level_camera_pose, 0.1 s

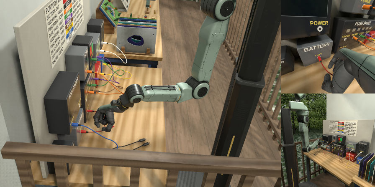R -141 901 1053, -25 88 -39, -67 13 73, 11, tips 22 35 128, 24 78 130, 8 52 90, -13 48 79. Base. Camera 964, 3 54 84, 100 -6 0
R465725513475588461433513573011t500500500i500500500m500500500r500500500 B500500500

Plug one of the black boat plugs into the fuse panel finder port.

R469725513484588456418513556011
